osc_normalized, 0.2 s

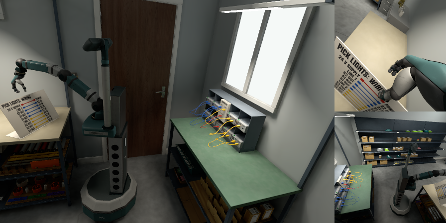R 722 -67 323, -28 3 -96, 95 -11 -28, 59, tips 15 10 124, 21 84 125, 4 84 125. Base. Camera -433 1419 918, -5 -91 -41, -100 1 10

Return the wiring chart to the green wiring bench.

[-0.053, 0.003, -0.144, 0.000, 0.000, 0.000, -0.07, -0.003, 0.029, 0.000, -0.003, -0.023, 0.000, 0.000, -0.014, 0.000, 0.000, 0.000, 0.000]
